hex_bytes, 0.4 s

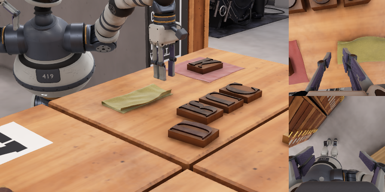R -500 379 1574, 0 100 0, -100 0 -1, 120. L 54 466 1362, 2 100 -3, -77 -1 -63, 34. Camera 529, -1 37 93, 100 2 0

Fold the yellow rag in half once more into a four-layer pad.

8008008008008008000007F085A8677F97EE7B1B84
